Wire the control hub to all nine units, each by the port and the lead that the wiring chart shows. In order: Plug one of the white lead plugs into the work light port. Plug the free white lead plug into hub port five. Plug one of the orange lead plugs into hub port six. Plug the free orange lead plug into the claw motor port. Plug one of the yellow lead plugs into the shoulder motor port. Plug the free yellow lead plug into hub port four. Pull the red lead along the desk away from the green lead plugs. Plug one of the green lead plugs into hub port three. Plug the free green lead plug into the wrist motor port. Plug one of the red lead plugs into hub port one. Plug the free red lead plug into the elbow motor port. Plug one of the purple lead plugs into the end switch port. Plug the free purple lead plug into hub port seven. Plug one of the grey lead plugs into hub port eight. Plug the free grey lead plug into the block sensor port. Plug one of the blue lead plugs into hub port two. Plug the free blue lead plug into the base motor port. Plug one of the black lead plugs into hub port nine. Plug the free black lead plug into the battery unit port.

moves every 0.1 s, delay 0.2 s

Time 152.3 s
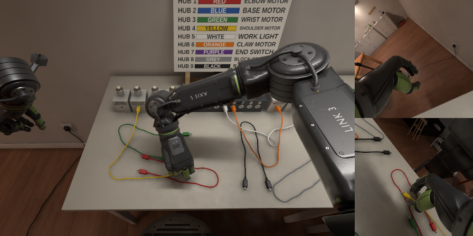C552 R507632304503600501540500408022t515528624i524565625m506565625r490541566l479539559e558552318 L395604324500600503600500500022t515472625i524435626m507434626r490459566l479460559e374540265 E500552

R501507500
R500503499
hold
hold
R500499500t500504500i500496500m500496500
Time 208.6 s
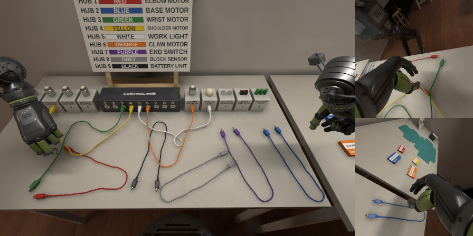C552 R608604324500600504600500500022t515528625i524566626m506565626r490541566l479539560e630540265 L400616309498600498429500570022t515472625i524435625m506435626r490460566l479461559e371550261 E500552

L479516474499474500500
L485520482499480500500
L492521490500487500500
L497517495500494501500
L499512498500498501500
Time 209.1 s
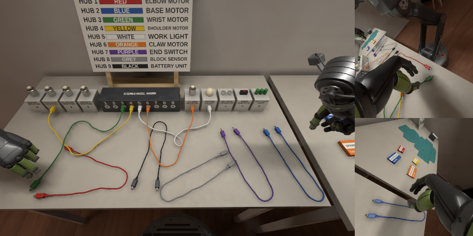C552 R608604325500600504600500500022t515528625i524566626m506565626r490541566l479539560e630540266 L390624297499600496406501534022t515472625i524435625m506435626r490460566l479461559e368555241 E500552

L500506499
hold
L501499500
hold
hold
hold
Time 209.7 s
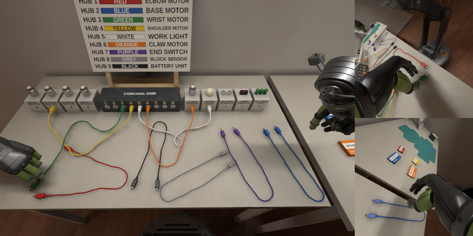C552 R608604325500600504600500500022t515528625i524566626m506565626r490541566l479539560e630540265 L390629296498600496405500531022t515472625i524435625m506435626r490460566l479461559e368556241 E500552

L501499500
L502499500
hold
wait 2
L499504497500502499500
L499509494500504499500
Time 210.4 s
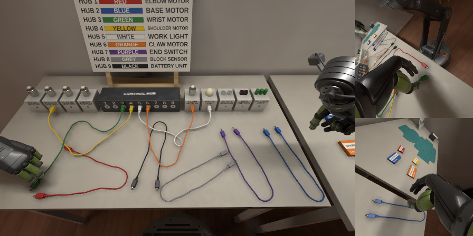C552 R608604325500600504600500500022t515528625i524566626m506565626r490541566l479539560e630540265 L390629296498600496405500531022t515472625i524435625m506435626r490460566l479461559e368556241 E500552

L499513493500504500500
L499514494500503500500
L499511497500502500500
L500508499
hold
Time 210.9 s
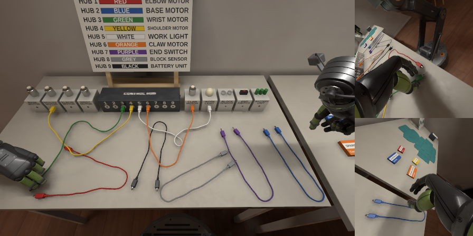C552 R608604325500600504600500500022t515528625i524566626m506565626r490541566l479539560e630540265 L389635294499600496407501537022t515472625i524435625m506435626r490460566l479461559e368556243 E500552

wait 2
Lt500495500i500505500m500505500
L500500499
Lt500494500i500505500m500505500
Lt500495500i500505500m500505500
Lt500494500i500505500m500505500
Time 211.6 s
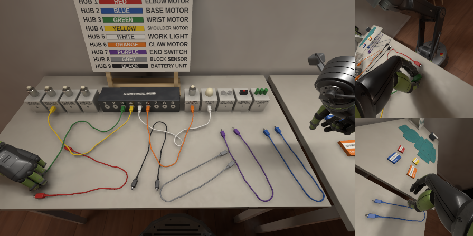C552 R608604325500600504600500500022t515528625i524566626m506565626r490541566l479539560e630540265 L389636294499600496407500537014t515468625i524439625m506439625r490460566l479461559e368556243 E500552

Lt500498500i500501500m500506500
Lt501492497i499503498m500503498
L500501500t502481493i498508497m499507496r500500498l500500498
L500501500t503471488i498513495m499511494r500500497
Lt503474489m499511494l501500497
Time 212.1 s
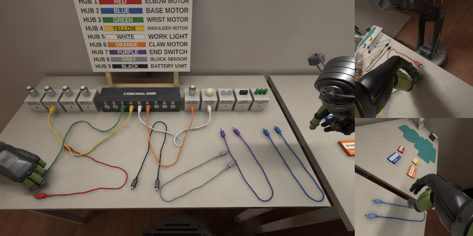C552 R608604325500600504600500500022t515528625i524566626m506565626r490541566l479539560e630540265 L389636294499600496407500537008t515466625i524442625m507443626r490460566l479461559e367556243 E500552

Lt503472488i497514495m499513494r500500497
Lr500500497l501499498
Ll500499498
Lt503471487i497515494m499513493r500500497l500500498
Ll500500498
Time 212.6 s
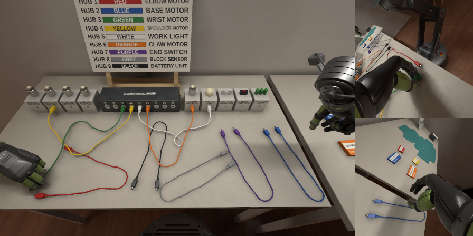C552 R608604325500600504600500500022t515528625i524566626m506565626r490541566l479539560e630540265 L389636294499600496407500537006t515464624i524442626m506444625r491460560l479460555e368556243 E500552

Lr499499497l500499498
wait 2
Lr500499499l500499499
hold
L500496500
L500489500r500499499l500500499
L501483501500503500500
